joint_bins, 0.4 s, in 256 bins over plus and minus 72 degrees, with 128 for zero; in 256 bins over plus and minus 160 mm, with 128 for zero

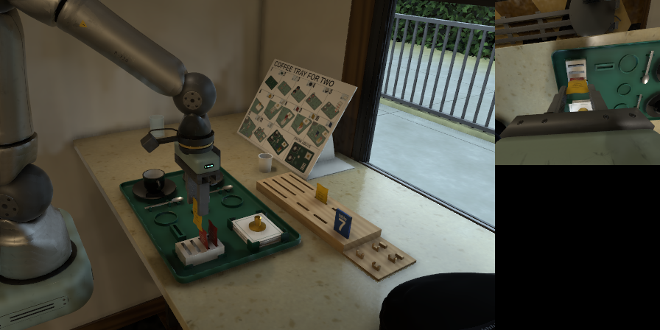R joints 33 -2 3 127 0 54 -29, 339 -169 132, 1 0 -100, 1 100 0, 41. Torso joints 521. Base. Camera 39 -835 566, 48 77 -43, 86 -51 3

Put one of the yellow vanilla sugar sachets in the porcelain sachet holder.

128 132 127 134 128 118 127 81 128 128 128 128
